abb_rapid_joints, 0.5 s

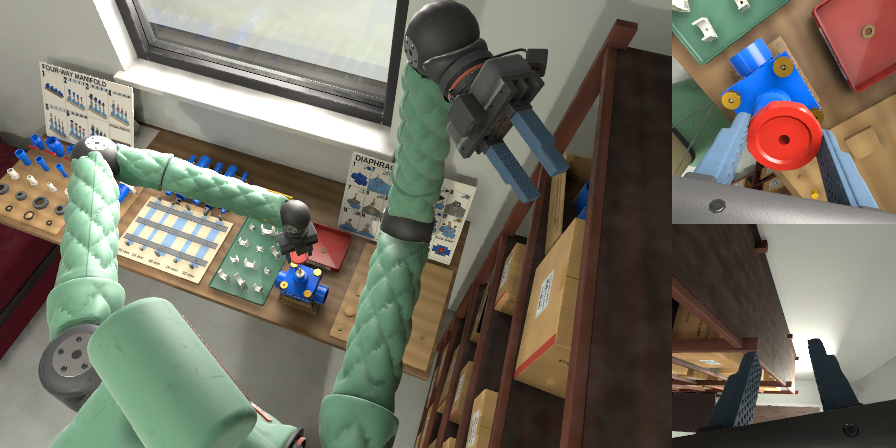R joints 87 -10 -2 105 40 89 73, 422 -304 1091, -63 -76 -13, 4 -19 98, 40. L joints 86 45 -108 119 -103 73 -55, 639 155 217, 0 0 -100, 76 -65 0, 55. Torso joints 840. Base. Camera 46 -250 1482, 49 23 -84, 44 -90 1
T_ROB_R: MoveAbsJ [86.6,-9.7,-1.9,105.4,39.9,89.5,72.8], vmax, fine, tool0;
T_ROB_R: g_MoveTo 40.5;
T_ROB_L: MoveAbsJ [86.2,45.5,-108.0,118.6,-103.3,73.0,-55.2], vmax, fine, tool0;
T_ROB_L: g_MoveTo 55.2;
Set_torso [840.1];
Set_base [0.0,0.0,0.0];

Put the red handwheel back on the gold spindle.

T_ROB_L: MoveAbsJ [85.8,46.9,-108.1,118.9,-103.7,72.9,-54.7], vmax, fine, tool0;
T_ROB_L: g_MoveTo 45.9;
Set_base [-0.1,0.1,0.0];
